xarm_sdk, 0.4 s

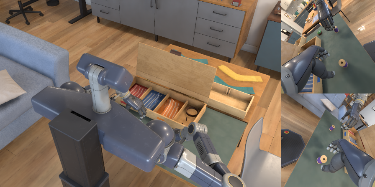R 316 -172 72, 0 0 -100, 18 98 0, 61, tips 15 9 125, 21 85 125, 4 85 125, -13 86 122, -27 87 109. L 380 90 98, 0 0 -100, -21 98 0, 59, tips 15 -10 125, 21 -84 125, 4 -84 125, -13 -84 122, -28 -87 110. Base. Camera -506 -506 1207, 64 40 -66, 53 -85 0
right.set_servo_cartesian([316.2, -172.4, 71.9, 179.9, -0.2, 169.8])
right.set_gripper_position(542)
right.move_thumb(14.8, 8.9, 124.7)
right.move_index(21.4, 84.9, 125.2)
right.move_middle(3.7, 85.3, 125.1)
right.move_ring(-12.7, 85.5, 122.0)
right.move_little(-27.5, 87.5, 109.3)
left.set_servo_cartesian([379.6, 90.4, 98.1, -179.8, -0.1, -168.1])
left.set_gripper_position(521)
left.move_thumb(14.8, -10.0, 124.7)
left.move_index(21.2, -83.7, 125.5)
left.move_middle(3.7, -84.0, 125.5)
left.move_ring(-12.8, -84.4, 121.9)
left.move_little(-28.0, -86.7, 109.6)
base.move(0.0, 0.0, 0.0)

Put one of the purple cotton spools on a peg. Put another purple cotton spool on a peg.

right.set_servo_cartesian([314.9, -173.2, 44.8, 180.0, -0.1, 169.8])
right.set_gripper_position(545)
right.move_thumb(14.8, 9.5, 124.7)
right.move_index(21.3, 84.3, 125.2)
right.move_middle(3.7, 85.5, 125.2)
right.move_ring(-12.8, 85.7, 122.0)
right.move_little(-27.9, 87.2, 109.4)
left.set_servo_cartesian([344.0, 89.9, 55.3, -179.9, -0.4, -168.2])
left.set_gripper_position(525)
left.move_thumb(14.9, -10.6, 124.7)
left.move_index(21.2, -83.1, 125.5)
left.move_middle(3.8, -83.4, 125.5)
left.move_ring(-12.7, -84.0, 121.9)
left.move_little(-27.8, -86.7, 109.6)
base.move(-0.1, 0.0, 0.0)
